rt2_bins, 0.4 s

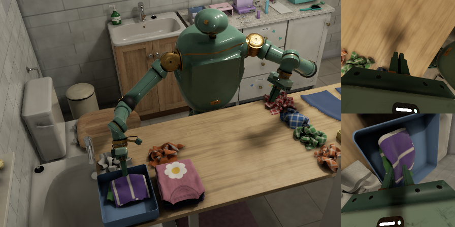R 579 -588 81, 54 -6 -84, 83 -9 55, 24. L 455 177 210, 8 -38 -92, -95 -32 5, 4. Base. Camera 1690 -587 1243, -77 16 -62, 26 96 -7

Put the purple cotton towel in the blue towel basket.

0 111 130 159 128 128 128 200 128 128 128 128 128 128 239 128 128 128
